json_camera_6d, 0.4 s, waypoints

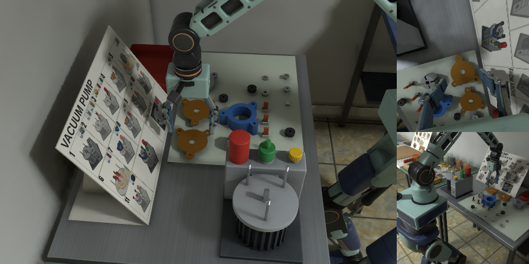R -19 -15 1103, 3 69 73, -99 -5 9, 93. Base. Camera 873, -2 -69 -73
{"arm": {"position": [-0.019, -0.015, 1.103], "rotation": [-0.097, 0.726, -0.681, -0.995, -0.052, 0.086], "gripper": 0.093}, "base": [0.000, 0.000, 0.000]}

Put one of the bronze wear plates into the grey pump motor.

{"arm": {"position": [-0.017, 0.015, 1.135], "rotation": [-0.100, 0.726, -0.680, -0.995, -0.058, 0.084], "gripper": 0.093}, "base": [0.000, 0.000, 0.000]}
